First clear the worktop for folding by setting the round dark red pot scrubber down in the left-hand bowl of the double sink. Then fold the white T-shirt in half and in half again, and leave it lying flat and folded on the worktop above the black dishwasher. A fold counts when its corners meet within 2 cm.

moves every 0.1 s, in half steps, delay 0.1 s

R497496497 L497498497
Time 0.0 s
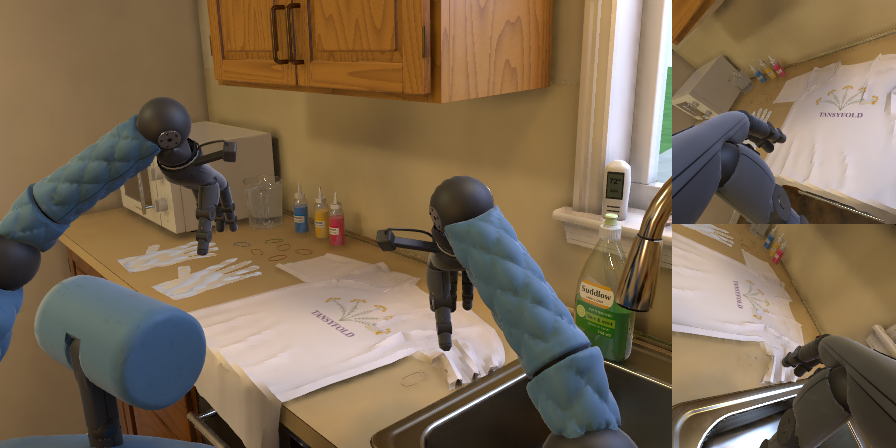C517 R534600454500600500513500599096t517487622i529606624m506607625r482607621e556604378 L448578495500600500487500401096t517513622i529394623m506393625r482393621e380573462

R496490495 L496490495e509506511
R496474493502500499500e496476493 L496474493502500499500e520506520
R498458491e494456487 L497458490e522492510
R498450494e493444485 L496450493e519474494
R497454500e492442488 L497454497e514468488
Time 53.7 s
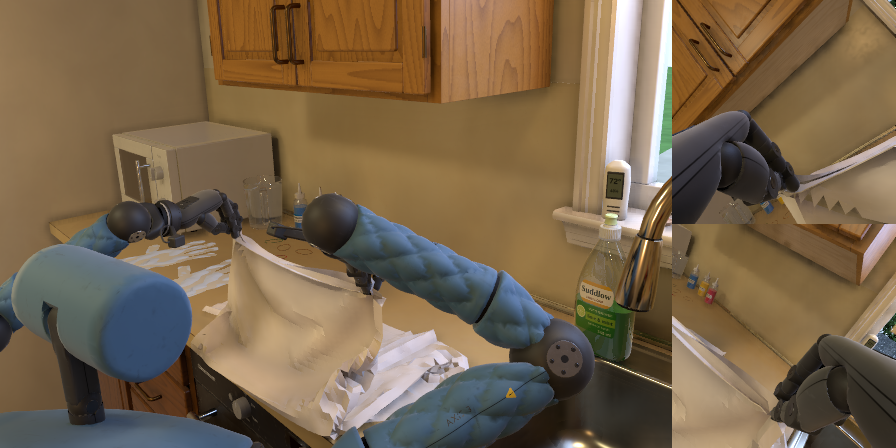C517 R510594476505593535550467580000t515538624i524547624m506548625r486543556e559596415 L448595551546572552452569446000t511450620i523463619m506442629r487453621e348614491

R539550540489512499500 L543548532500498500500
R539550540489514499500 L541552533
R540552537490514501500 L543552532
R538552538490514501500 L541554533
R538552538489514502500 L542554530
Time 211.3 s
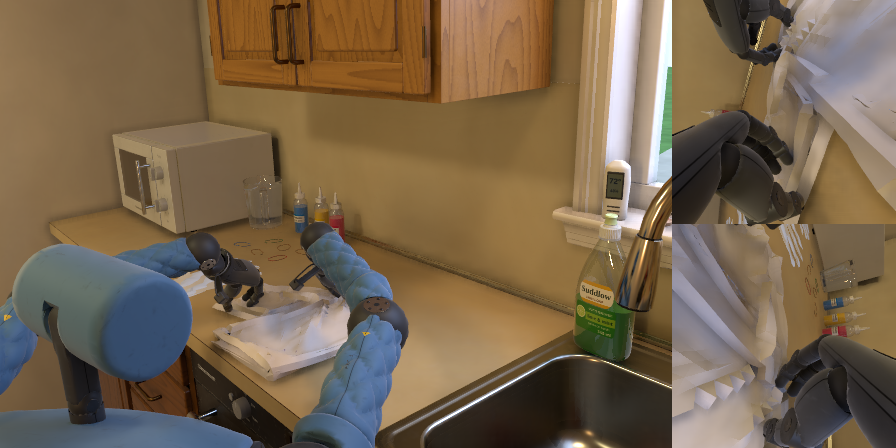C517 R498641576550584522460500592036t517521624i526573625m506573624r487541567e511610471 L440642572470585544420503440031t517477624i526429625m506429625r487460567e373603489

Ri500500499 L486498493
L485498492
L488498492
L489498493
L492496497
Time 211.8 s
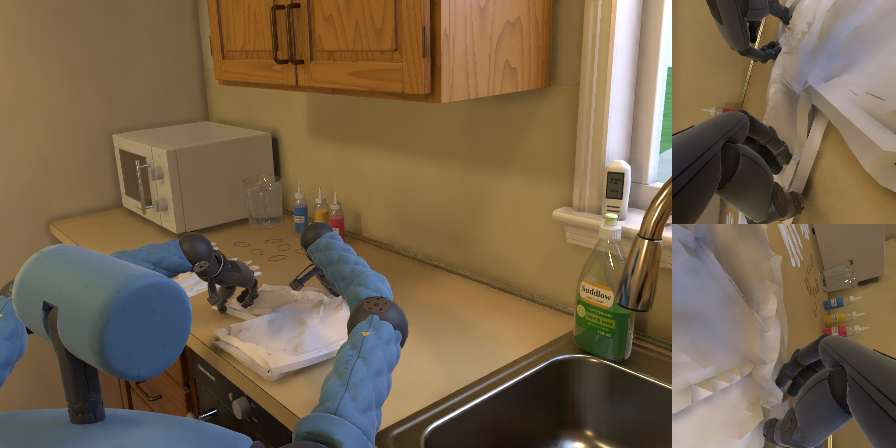C517 R498641576550584522460500592036t517521624i526573624m506573624r487541567e511610471 L437642570470585544420504440031t517477624i526428625m506429625r487460567e369602489

L495498497i500502500
hold
Ri500500501
Li500502499
L497496497
R499492496 L499490496
R499482496 L499482496
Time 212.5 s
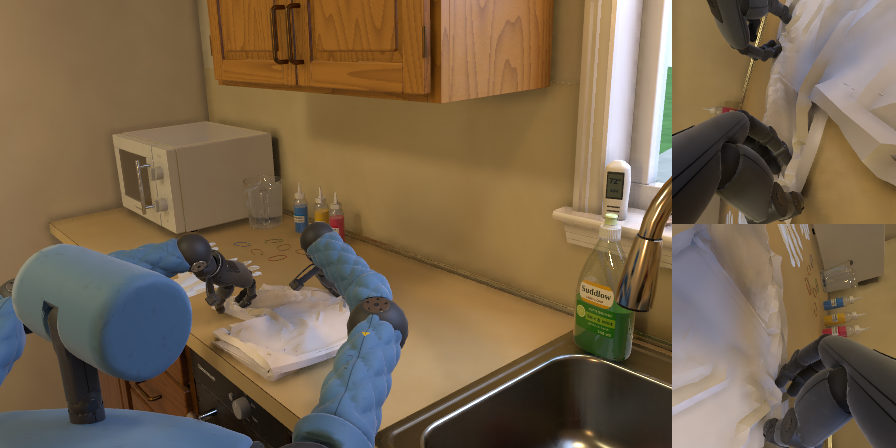C517 R498641576550584522460500592036t517521624i526573625m506573624r487541567e511610471 L437642570470585544420503440030t517477624i526430624m506429625r487460567e368602489

R499472490 L499474496i500499501
R500464484498502501500 L499466496
R503460473498504501500e505478493 L496462493499500498500
R503460461498506504500e519474489 L494464490t500502500i500498500m500499500
R507466441497512505500 L490468485496500498500
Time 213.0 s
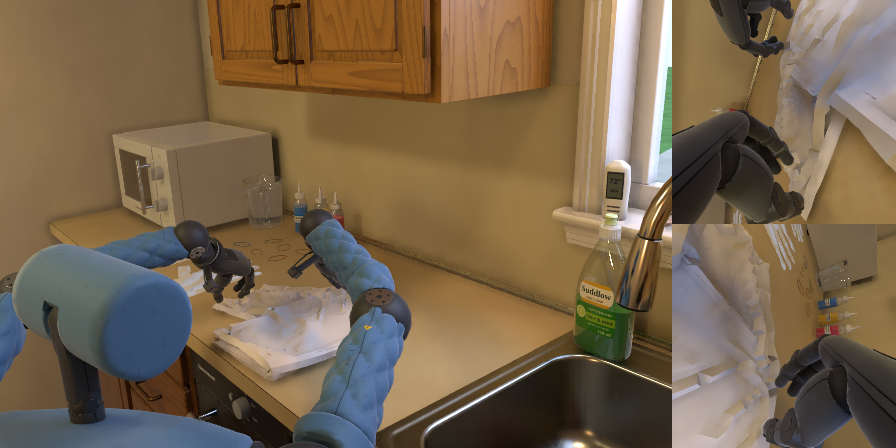C517 R498632571549585520462500593036t517521624i526573625m506573624r487541567e514605468 L436633569471585544420503440031t517477624i526429625m506429625r487460567e368599488

R510472426495514507500 L489474481495500497500m500498500
R512474413492516507500 L487480479495500497500t500502500i500499500
R513476405491518508500 L486482478495500497500i500499500m500498500
R513478402491520511500e550480460 L485482476493500495500t500502500i500498500m500498500
R515480400491520511500 L485482476493500495500
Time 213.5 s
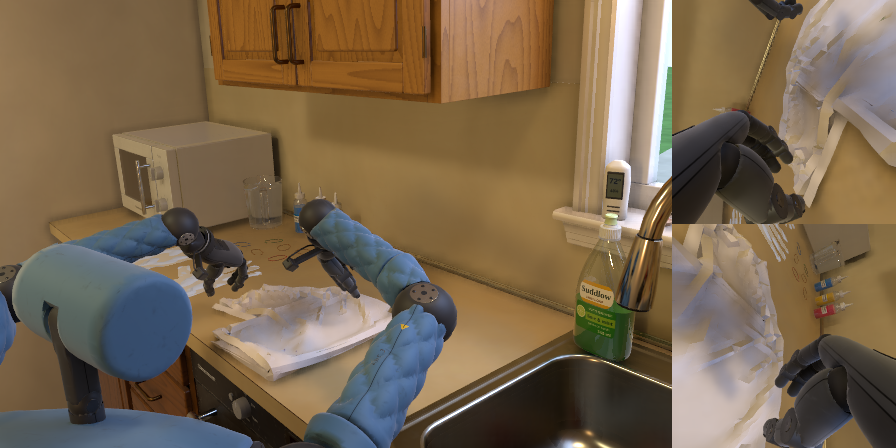C517 R502627550546588509475503597036t517521624i526573625m506573624r487541567e527601461 L433629565473588540420503440036t517480624i526427625m506427625r487460567e364597487

R514480399491520511500 L485482476493500495500t500502500i500498500m500498500
R512486400489520509500t500499500i500501500 L486484478495500497500
R509492400491520508500 L486486480495500497500t500502500i500498500m500498500
R505498398492520509500m500501500 L486486480495500497500e487492498
R504504400491520511500 L489486481495500497500t500502500
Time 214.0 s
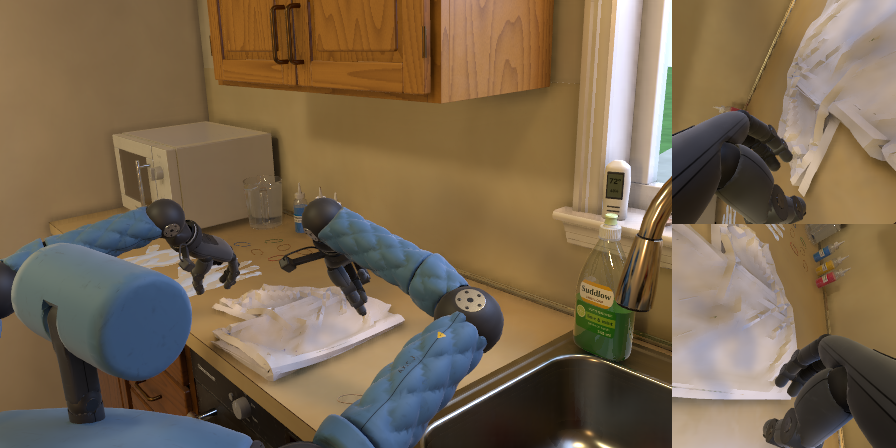C517 R505624523539592496493508599037t517520624i526574625m506573624r487541567e541598449 L430625559476591535420502440041t517482624i526424625m506424625r487460567e358595486

R501508399489518509500t500499500i500501500m500501500 L490486482i500499500m500499500
R501512399491518508500m500501500e531504460 L490490485497500497500
R501512399492520509500t500498500m500501500e529504460 L490488485496500495500t500501500i500498500m500499500
R499512401491520511500e526506462 L489488484495500497500t500501500
R499510403489518509500i500501500m500501500e521498461 L489486484496500498500t500502500m500499500
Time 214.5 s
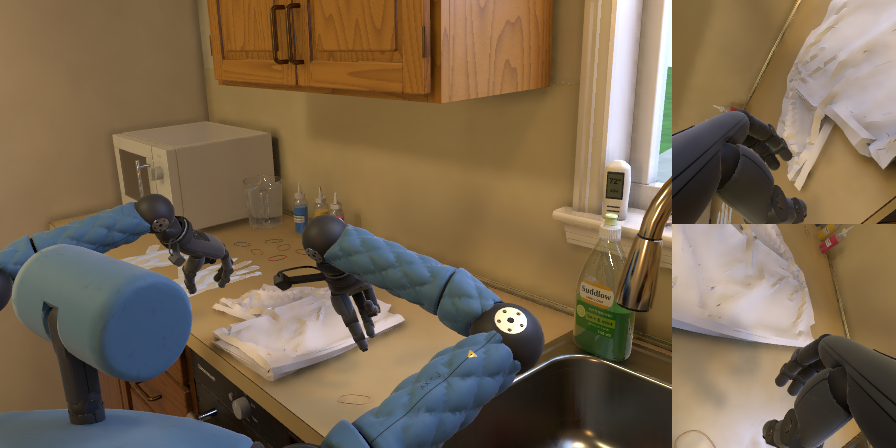C517 R506628493527595482511516598040t516518624i526575625m506575625r487541567e552600434 L428622554479593531420502440045t517484624i526422625m506423625r487460567e353593485

R500510413491516508500e522496458 L491488487496500498500
R500510426492514507500e516492460 L492492488t500501500
R499508443494510505500e511494470 L493494492499500498500
R499502462497506503500 L493494492499500498500
R497498481498504501500
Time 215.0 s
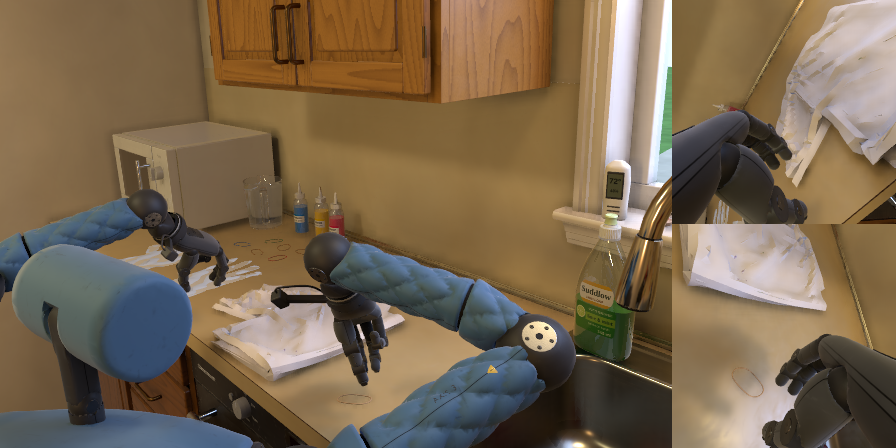C517 R506631475520595475520521596041t516518624i526576625m506576625r487541567e556598425 L426621552480594529420502440046t517485624i526422625m506422625r487460567e351592485

R496498493
hold
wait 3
R500496500
hold
R497498500
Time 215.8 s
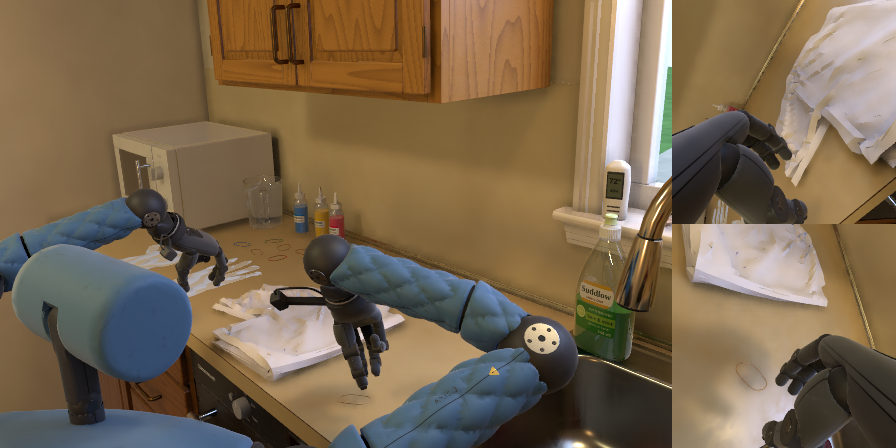C517 R506631474520595474521522595041t516518624i526576625m506576625r487541567e557598424 L426621552481594528420502440046t517485624i526422625m506422625r487460567e351592485

hold
hold
hold
R497506497
R495516497
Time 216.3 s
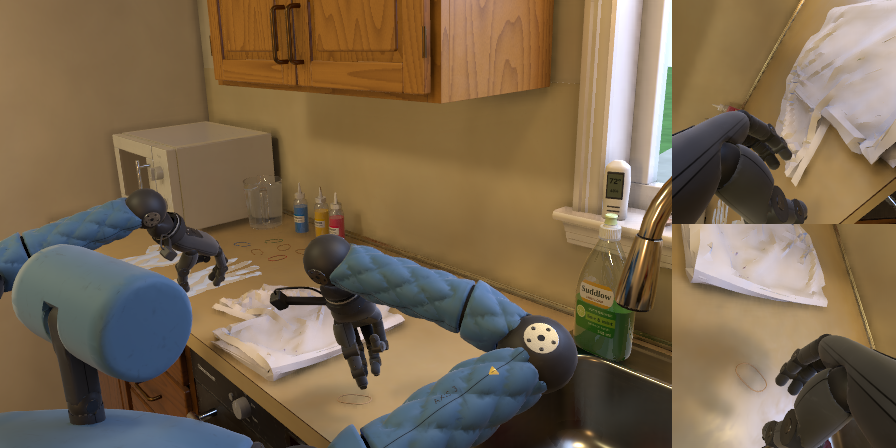C517 R506631474520595474521522595041t516518624i526576625m506576625r487541567e557598424 L426621552481594528420502440046t517485624i526422625m506422625r487460567e351592485

R493526495
R493532495
R495528497
R495520497
R496514498
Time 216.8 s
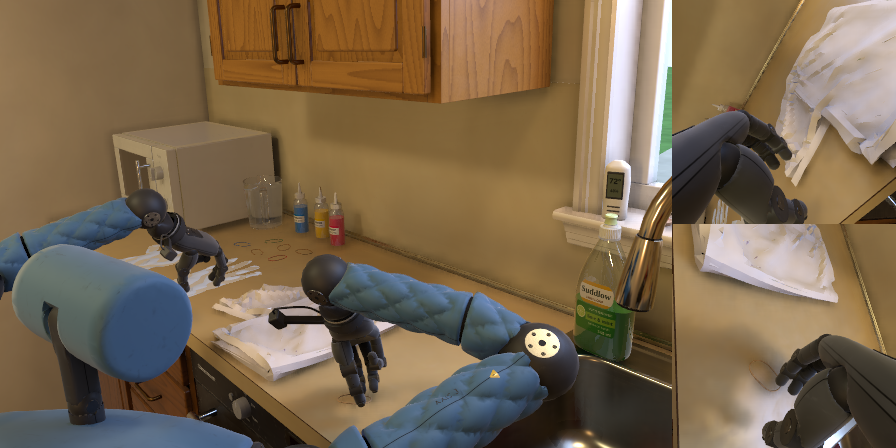C517 R504639474520595474521522595041t516518624i526576625m506576625r487541567e557601425 L426621552481594528420502440046t517485624i526422625m506422625r487460567e351592485

R499508498
hold
hold
R504498499i500501499
R510498499
R520498504
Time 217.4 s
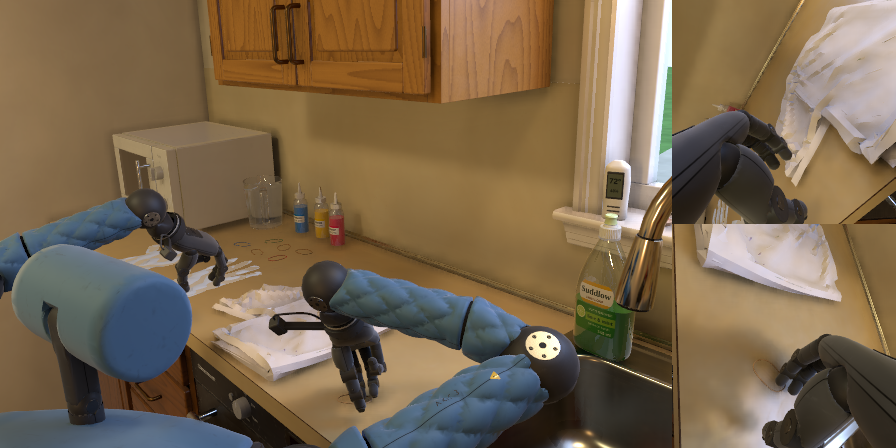C517 R505641474520595474521522595041t516518624i526575625m506576625r487541567e558602425 L426621552481594528420502440046t517485624i526422625m506422625r487460567e351592485

R526498509
R533498514
R537498518
R539498524i500500501
R541498526i500500501
